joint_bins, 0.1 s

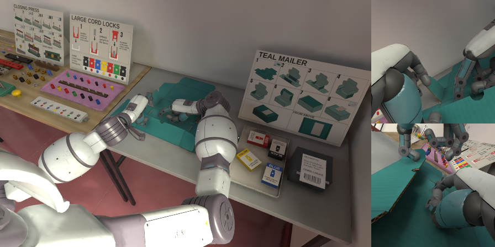R joints 48 21 -29 71 87 -73 -76, 716 -52 785, 2 36 -93, 6 93 36, 0, tips 44 95 117, 39 135 150, 7 50 80. L joints 20 13 -34 114 -41 -59 54, 658 49 862, 58 8 -81, -80 -12 -58, 34, tips 21 -21 138, 23 -96 142, 8 -54 93. Torso joints 523. Base. Camera 110 -414 1548, 59 30 -74, 42 -90 -3

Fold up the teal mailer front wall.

128 128 128 128 128 128 128 0 128 128 128 128 128 128 128 128 128 128 128 128 128 128 128 128 72 128 128 128 128 128 128 128 128 128 128 128 128 128
